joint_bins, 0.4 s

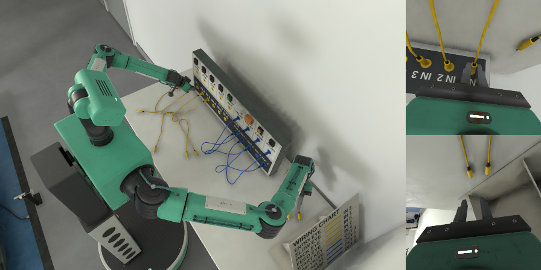R joints 77 50 -97 66 72 -108 154, 584 -554 906, -47 -43 -77, 67 -74 0, 30. L joints 79 54 -107 91 -136 35 -121, 719 348 868, 64 -8 -76, 13 99 0, 12. Torso joints 686. Base. Camera -26 -627 2127, 37 43 -82, 77 -64 0

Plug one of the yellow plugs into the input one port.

128 128 128 128 128 128 128 69 128 126 128 125 130 127 126 0 128 128 128 128
